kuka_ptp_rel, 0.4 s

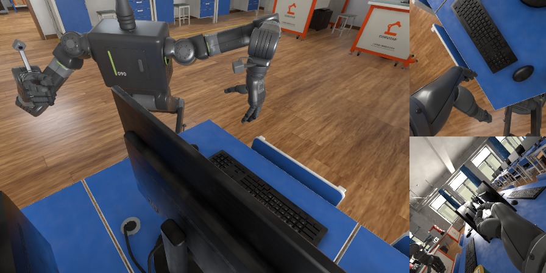R joints 34 41 -15 138 -120 37 -90, 429 -63 312, 3 100 1, 99 -3 15, 0, tips 33 78 94, 29 109 121, 5 40 64, -10 38 59, -22 37 54. L joints 33 109 -13 110 113 -99 65, 300 434 214, -46 -49 -74, -45 -59 67, 96, tips 15 12 123, 21 -106 124, 4 -106 125, -13 -107 121, -28 -105 102. Torso joints 179. Camera 939 358 603, -76 -3 -64, -7 100 4

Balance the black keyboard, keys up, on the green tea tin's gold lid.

R: PTP_REL {A1 1.16, A2 0.13, A3 1.28, A4 2.49, A5 -1.26, A6 0.97, A7 1.89}
L: PTP_REL {A1 6.34, A2 2.72, A3 -4.70, A4 1.86, A5 1.44, A6 1.51, A7 -0.90}
SET_torso({t1 -33.5})
